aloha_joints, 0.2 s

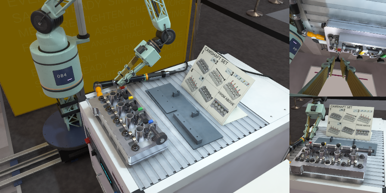R joints -44 47 112 -39 71 -16, 549 219 218, 0 -82 -57, 100 0 0, 24. Torso joints 143. Camera 1572 -217 995, -67 39 -63, 50 87 0
[-0.762, 0.818, 1.948, -0.674, 1.242, -0.288, 0.14, 0.143]

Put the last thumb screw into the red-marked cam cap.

[-0.759, 0.820, 1.947, -0.671, 1.238, -0.295, 0.00, 0.143]
